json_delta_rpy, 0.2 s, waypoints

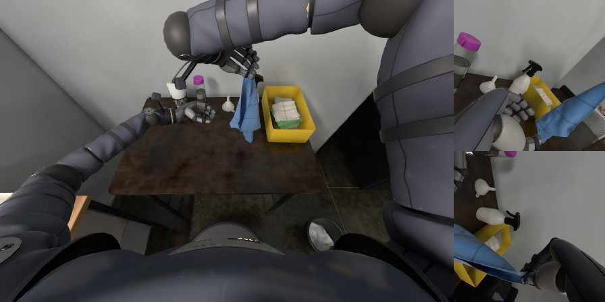R 552 -67 1045, -1 -83 -56, 99 5 -9, 0, tips 15 42 126, 22 51 126, 4 49 126, -13 47 121, -27 49 109. L 567 68 859, -30 -92 -25, -95 31 0, 34, tips 15 -23 124, 21 -71 125, 4 -71 125, -13 -72 121, -28 -73 109. Base. Head 0 57. Camera 120 0 1300, 54 0 -84, 0 -100 0

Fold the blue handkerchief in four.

{"right": {"position": {"x": -1.4, "y": 0.5, "z": -1.2}, "rotation": {"roll": 4.4, "pitch": 4.7, "yaw": -4.0}, "thumb": {"thumb_x": 1.7, "thumb_y": 17.9, "thumb_z": -5.8}, "index": {"index_x": -1.9, "index_y": -10.8, "index_z": -3.9}, "middle": {"middle_x": 0.7, "middle_y": -4.9, "middle_z": -2.5}, "ring": {"ring_x": 0.0, "ring_y": -0.1, "ring_z": 0.0}, "little": {"little_x": 0.3, "little_y": 0.7, "little_z": 0.0}}, "left": {"position": {"x": 0.2, "y": 0.1, "z": 0.1}, "thumb": {"thumb_x": 0.1, "thumb_y": 0.2, "thumb_z": 0.0}, "index": {"index_x": 0.0, "index_y": -0.1, "index_z": 0.0}, "middle": {"middle_x": 0.0, "middle_y": -0.1, "middle_z": 0.0}, "ring": {"ring_x": 0.0, "ring_y": -0.1, "ring_z": 0.0}, "little": {"little_x": 0.1, "little_y": 0.0, "little_z": 0.0}}}
